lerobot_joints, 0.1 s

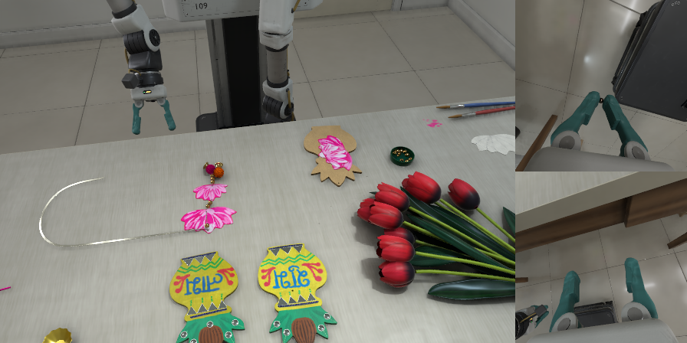R joints 43 50 21 136 -8 -39 -26, 413 -252 707, 64 0 -76, 0 -100 0, 65. L joints -27 88 -1 94 -21 -3 -38, 328 50 474, 1 0 -100, -100 -6 0, 6. Torso joints 559. Camera 1174 -99 1311, -69 7 -72, 14 99 -3
{"right_j1.pos": 42.6, "right_j2.pos": 50.0, "right_j3.pos": 21.3, "right_j4.pos": 136.4, "right_j5.pos": -7.6, "right_j6.pos": -39.3, "right_j7.pos": -26.1, "right_grip.pos": 90, "left_j1.pos": -26.7, "left_j2.pos": 88.4, "left_j3.pos": -0.9, "left_j4.pos": 93.6, "left_j5.pos": -21.3, "left_j6.pos": -2.5, "left_j7.pos": -38.4, "left_grip.pos": 8, "t1.pos": 558.7}

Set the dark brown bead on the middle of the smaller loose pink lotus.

{"right_j1.pos": 42.6, "right_j2.pos": 49.8, "right_j3.pos": 21.3, "right_j4.pos": 136.5, "right_j5.pos": -7.5, "right_j6.pos": -39.3, "right_j7.pos": -26.1, "right_grip.pos": 90, "left_j1.pos": -24.1, "left_j2.pos": 78.4, "left_j3.pos": -0.3, "left_j4.pos": 102.7, "left_j5.pos": -20.0, "left_j6.pos": -1.9, "left_j7.pos": -36.8, "left_grip.pos": 7, "t1.pos": 558.6}
